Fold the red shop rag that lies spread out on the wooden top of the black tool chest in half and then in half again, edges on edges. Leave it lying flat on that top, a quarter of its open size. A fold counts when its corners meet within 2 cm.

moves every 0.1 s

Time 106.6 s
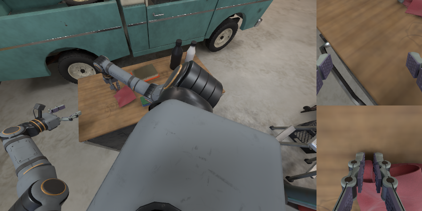C562 R427654368498600507595500532013e498609324 L378638318529555579594499466106e427590227

hold
R500499498
R500495498
R500490498500500500497
R501485499500500500506
R503480499
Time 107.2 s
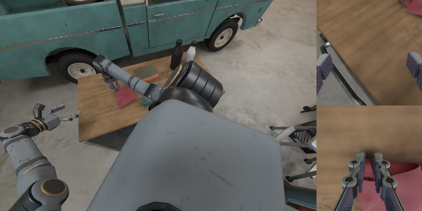C562 R428652368498600507595500532012e499609323 L378638318529555579594499466106e427590226

R506478499500501500525
R509481501500502500500
R513487503500503500529
R516492504500504500500
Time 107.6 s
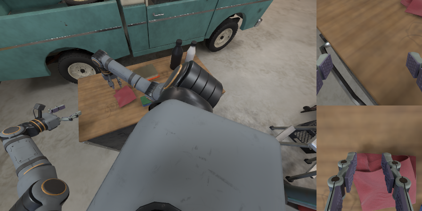C562 R430647369498600507595500531043e500608326 L378638318529555579594499466106e427590226

R517495504500504500529
R518496504500505500500
R517497504500504500500
R512497502500503500500
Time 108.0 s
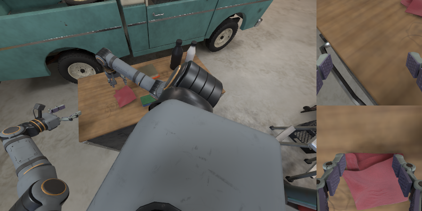C562 R435645370498600507597500526072e506608328 L378638318529555579594499466106e427590226

hold
hold
R501499499
hold
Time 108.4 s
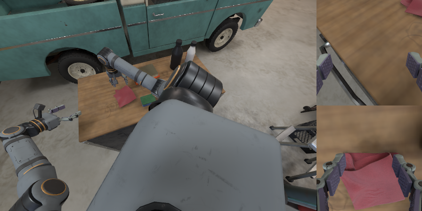C562 R436645371498600507597500525072e507608329 L378638318529555579594499466106e427590226

hold
R499499497501496499493
R496500495501492498487
R494502493501492497500
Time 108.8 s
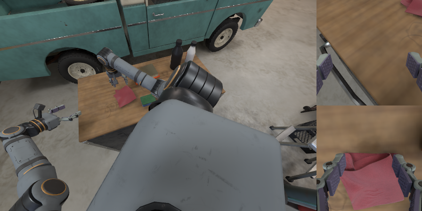C562 R436645371499600507596499528071e506608328 L378638318529555579594499466106e427590226

R495503493501495497491
R497504495
R500505497501500499507
R503505499
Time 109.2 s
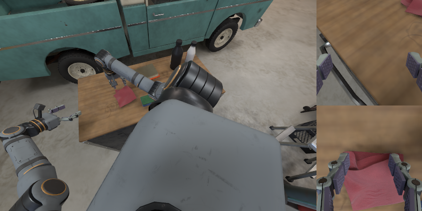C562 R435647369501600508595496532065e504609327 L378638318529555579594499466106e427590226

R504505499500500500506
R504505500
R504505500500500500506
R504506500
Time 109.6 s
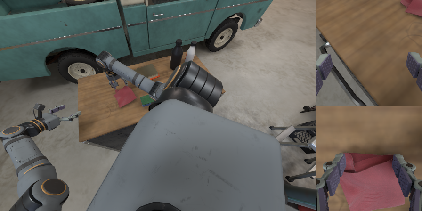C562 R435649370501600508595496532075e505609326 L378638318529555579594499466106e427590226

R505507500500500500504
R505508500
R504508500500500500503
R503509499
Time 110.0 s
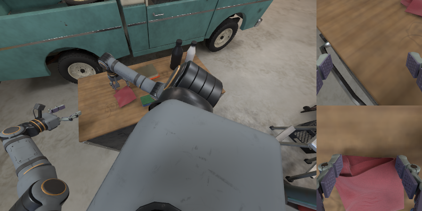C562 R437652370501600508595496532082e506609326 L378638318529555579594499466106e427590226

R503509499
R502508499
R501506499
R501505499
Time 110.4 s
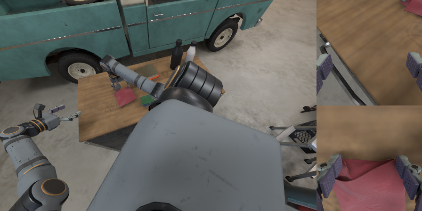C562 R437655370502600508595496532082e507610326 L378638318529555579594499466106e427590226

R501503498
R501502498
hold
hold
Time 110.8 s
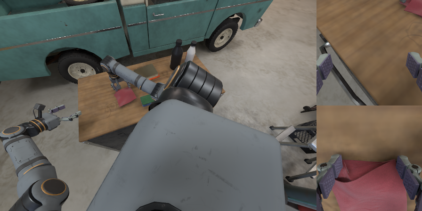C562 R437656370501600508595497532083e507610326 L378638318529555579594499466106e427590226

hold
R502501499500500500500
R502501499500500501500
R502502499500500502500
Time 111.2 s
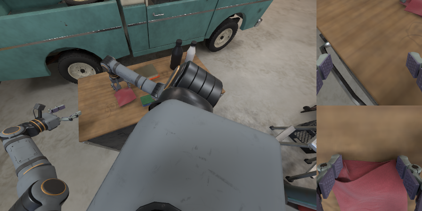C562 R437656370500600507595497532083e507610326 L378638318529555579594499466106e427590226

hold
hold
hold
hold
R501502499500499500500
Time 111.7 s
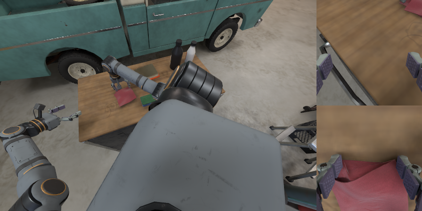C562 R437656370498600507595499532083e508610326 L378638318529555579594499466106e427590227

R501503499500499500503
R501503498
R500504498500499500507
R499504497
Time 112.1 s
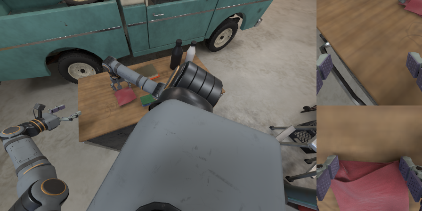C562 R437657370498600507594499533091e508610326 L378638318529555579594499466106e427590226

R498503497500498500503
R498503497
R497503497500498500504
R497503497
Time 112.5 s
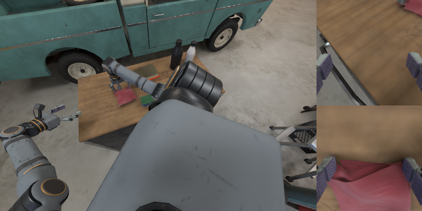C562 R436658370498600507594499535099e508610325 L378638318529555579594499466106e427590226

R497503497500499500503
R498503497500499500500
R498503497500499501504
R498503497500498501500
